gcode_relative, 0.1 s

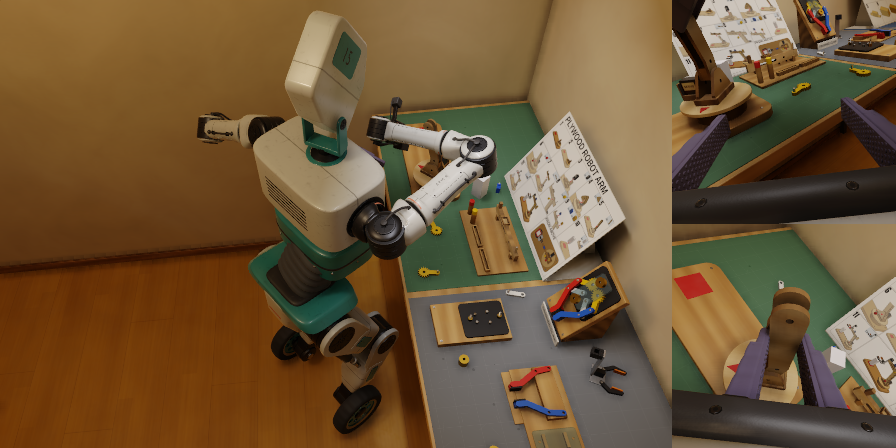R 490 31 195, 79 -6 -61, 15 -95 29, 31. L 323 121 80, 33 -93 -18, -94 -33 0, 128. Base. Camera -522 -830 1407, 37 51 -77, 77 -64 -5

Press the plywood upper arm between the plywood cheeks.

T1 G91 G1 X0.5 Y-0.2 Z-4.8 A0.0 B0.0 C0.0 S0.0
